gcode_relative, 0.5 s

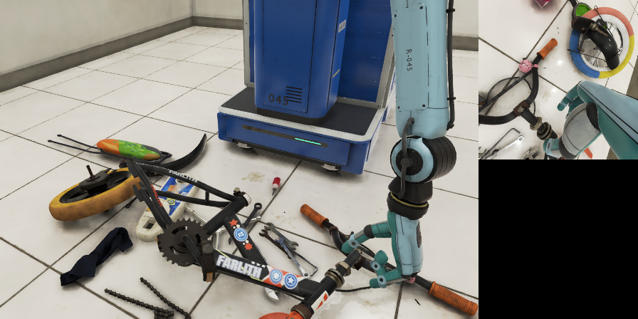R 792 363 132, 10 -63 -77, 19 77 -60, 43, tips 18 14 148, 18 98 149, 7 52 88, -12 48 79, -25 46 71. Camera 1316 386 695, -73 -42 -54, -49 87 -3

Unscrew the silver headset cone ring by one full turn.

G91 G1 X4.5 Y-2.0 Z-20.5 A-12.0 B4.3 C1.3 S43.3
